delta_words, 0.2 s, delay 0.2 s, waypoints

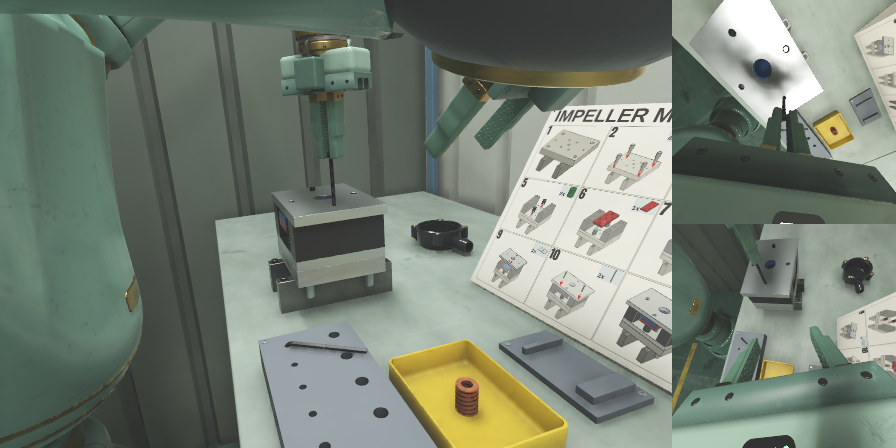R 128 39 418, -42 71 57, 81 0 58, 70. L -11 53 554, 0 100 0, 84 0 -54, 9. Base. Camera 287, -2 27 96, 100 7 0

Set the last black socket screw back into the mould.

R left 1 tipaway 0 L right 1 down 7 tipaway 0 close 9 B500500500
